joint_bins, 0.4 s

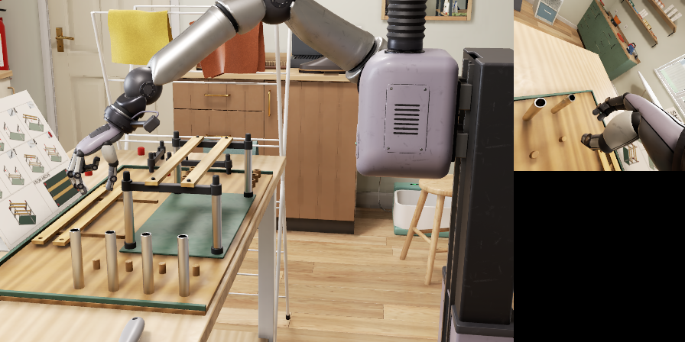R joints 131 -13 22 76 -14 -17 5, 594 95 180, 0 0 -100, 88 47 0, 34, tips 13 16 105, 20 62 106, 6 62 105, -8 34 56. Torso joints 838. Base. Camera 114 1261 556, 15 -95 -27, -99 -15 0

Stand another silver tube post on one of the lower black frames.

85 113 137 70 109 109 127 106 128 128 128 128 128 128 128 128 128 128 128 128 128 128 128 128
